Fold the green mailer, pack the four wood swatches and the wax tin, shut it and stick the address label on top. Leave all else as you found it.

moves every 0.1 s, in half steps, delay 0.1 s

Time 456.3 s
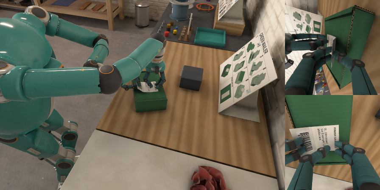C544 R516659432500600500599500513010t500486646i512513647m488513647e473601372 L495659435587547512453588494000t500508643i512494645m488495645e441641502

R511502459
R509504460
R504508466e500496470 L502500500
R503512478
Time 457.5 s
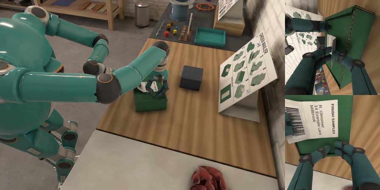C544 R518662422500600500599500514010t500486646i512512646m488513646e473602362 L495659435587547511453588494000t500508643i512494645m488495645e441641502

Rm500501501 L506486502500498498500
L506486502500498496500m500507497
Ri500502501 L508484501500500496500t500491496
L510484501500502496500
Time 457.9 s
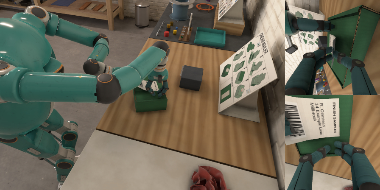C544 R518662422500600500599500514010t500486646i512512646m488513646e473602362 L496656435588546512455589494000t500508643i512495645m488495645e442640502

L510486503500500494500
Rm500501501 L508486503503500490500m500508497
L506486502503500488500
L504486500501500488500
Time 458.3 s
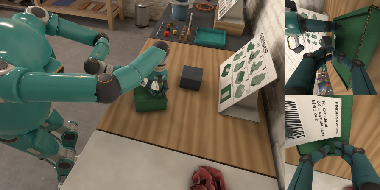C544 R518662422500600500599500514010t500486646i512512646m488513646e473602362 L498653436591540512460591495000t500508643i512495645m488495645e443639502

L502490500501500492500
hold
Ri500503501
hold
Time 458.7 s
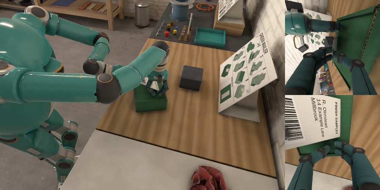C544 R518662422500600500599500514010t500486646i512512646m488513646e473602362 L499651436592536512464593495000t500508643i512495645m488495645e443639503

Le504494500
Rm500502502 L504496500500500494500
L506490500501500488500
Ri500503502 L508490501503500486500
Rm500502501 L510492501503500488500
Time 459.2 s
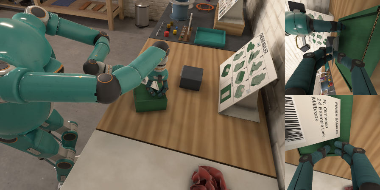C544 R518662422500600500599500514010t500486646i512514647m488512647e473602362 L499650436594532513468595496000t500508643i512495645m488495645e443638503

L510496501501500492500
Ri500501501 L510502501
R500502500 L508510501
R500496498m500503501 L504516500
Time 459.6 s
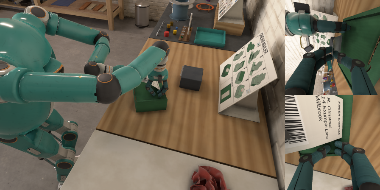C544 R518662422500600500599500514010t500486646i512514647m488512647e473602362 L501649436596526513474597496000t500508643i512495645m488495645e443638503

R500488498i500501500m500502500 L498516500500500504500
R502482500i500500499m500500499 L494516498499500508500
R502480506i500499499m500499499 L492516497499500512500
R503482512 L492516497499500514500e500498498
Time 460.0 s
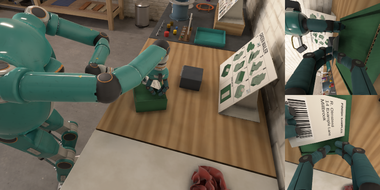C544 R518659421500600500599500514011t500486646i512514647m488514647e473601362 L501652436595529513471596496000t500508643i512495645m488495645e443639503

R503488522m500499500 L492516499497500514500
R502494530 L494516500497500514500
R500502536 L494518500497500514500
R499504538 L494514502499500514500
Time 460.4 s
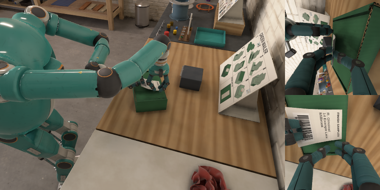C544 R519657426500600500599500514011t500486646i512514647m488513647e473599367 L499656435591539512462592495000t500508643i512495645m488495645e442640502

R495508540 L494514502499500512500
R493510538 L496512500497500510500
R494510530
R497510522 L500502500500500502500
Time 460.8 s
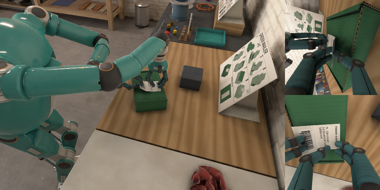C544 R518658434500600500599500514010t500486646i512514647m488513647e472600375 L498659436588547512454589494000t500508643i512495645m488495645e442641503

R497506514
R498504506
Li500508496
R500502502
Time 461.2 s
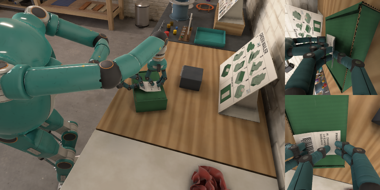C544 R518659437500600500599500514010t500486646i512514647m488513647e472601378 L498659436587547512453588494000t500508643i512495645m488495645e442641502

hold
hold
R498508500
R496514498
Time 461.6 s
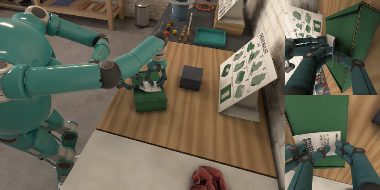C544 R518660438500600500599500514010t500486646i512514647m488513647e472601379 L498659436587547512453588494000t500508643i512495645m488495645e442641502

R496514498
R498510500
hold
hold
